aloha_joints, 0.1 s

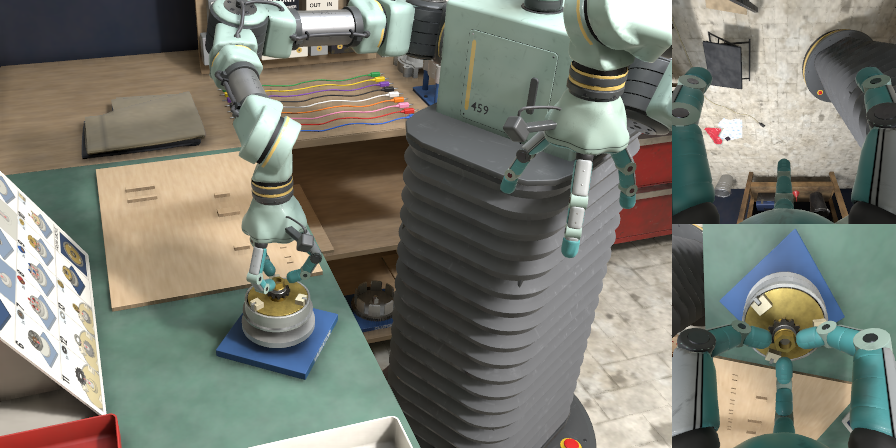R joints 98 25 -107 92 -108 87 -97, 532 -101 894, 2 5 -100, 72 -69 -2, 28, tips 0 -22 133, 19 11 133, -19 11 132. L joints 128 53 -99 111 -106 127 -76, 401 273 1133, 0 0 -100, 0 -100 0, 142, tips 0 82 147, 71 -41 147, -71 -41 147. Torso joints 330. Base. Camera 1159 589 1601, -62 -57 -54, -68 73 2
[2.230, 0.923, -1.725, 1.937, -1.857, 2.221, -1.325, 1.00, 0.000, 0.082, 0.147, 0.071, -0.041, 0.147, -0.071, -0.041, 0.147, 1.717, 0.439, -1.873, 1.603, -1.882, 1.513, -1.691, 0.20, 0.000, -0.022, 0.133, 0.019, 0.011, 0.133, -0.019, 0.011, 0.132, 0.330, 0.000, 0.000, 0.000]

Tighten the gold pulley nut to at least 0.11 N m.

[2.230, 0.923, -1.725, 1.937, -1.857, 2.221, -1.325, 1.00, 0.000, 0.082, 0.147, 0.071, -0.041, 0.147, -0.071, -0.041, 0.147, 1.740, 0.421, -1.917, 1.568, -1.809, 1.491, -2.289, 0.20, 0.000, -0.021, 0.133, 0.018, 0.012, 0.132, -0.019, 0.011, 0.132, 0.330, 0.000, 0.000, 0.000]
